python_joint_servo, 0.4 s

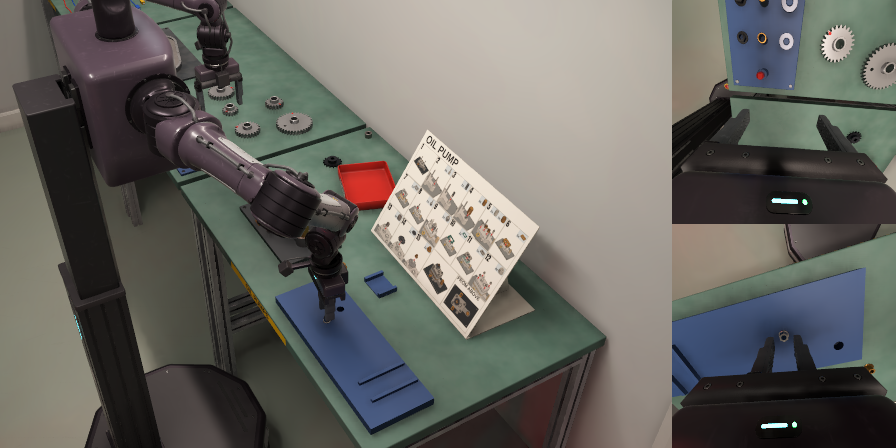R joints 88 77 -131 114 -50 -17 -50, 313 -353 35, 0 0 -100, 16 99 0, 27. L joints 103 80 -116 118 -77 -5 38, 371 354 172, 0 0 -100, 100 1 0, 98. Torso joints 894. Base. Camera -247 -1406 1256, 37 68 -63, 87 -49 0
right.servo_j([1.541, 1.342, -2.292, 1.995, -0.864, -0.293, -0.864])
right.gripper.move(0.027)
left.servo_j([1.789, 1.392, -2.022, 2.068, -1.340, -0.081, 0.667])
left.gripper.move(0.098)
torso.move(0.894)
base.move(0.000, 0.000, 0.000)

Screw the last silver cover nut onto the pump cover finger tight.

right.servo_j([1.396, 1.314, -2.191, 1.949, -0.826, -0.311, -0.904])
left.servo_j([1.785, 1.390, -2.025, 2.066, -1.334, -0.084, 0.666])
torso.move(0.896)
